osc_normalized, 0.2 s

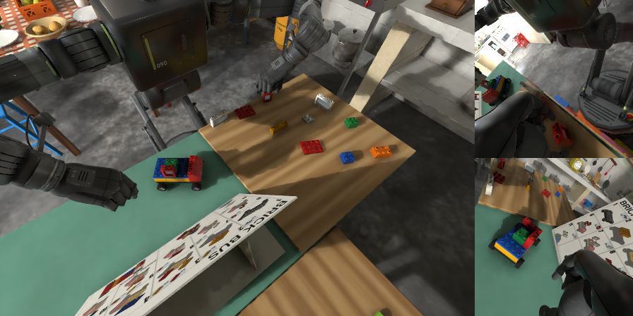R 437 -326 113, 0 0 -100, 55 84 0, 28, tips 14 17 124, 15 76 125, 6 44 74, -10 40 66, -22 39 60. L 321 235 53, 0 -1 -100, 38 93 -1, 33, tips 15 -14 124, 15 -79 126, 6 -44 74, -10 -40 66, -22 -39 59. Base. Camera 768 -229 592, -44 32 -84, 59 80 -1

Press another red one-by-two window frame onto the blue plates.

[0.000, 0.000, 0.000, 0.000, 0.000, 0.000, 0.42, 0.000, 0.000, 0.000, 0.000, 0.000, 0.000, 0.000, 0.000, 0.000, 0.000, 0.000, 0.000, 0.000, 0.000, 0.000, -0.001, 0.001, -0.027, 0.000, 0.000, 0.000, 0.31, 0.000, 0.000, 0.000, 0.000, 0.000, 0.000, 0.000, 0.000, 0.000, 0.000, 0.000, 0.000, 0.000, 0.000, 0.000, 0.000, 0.000, 0.000]
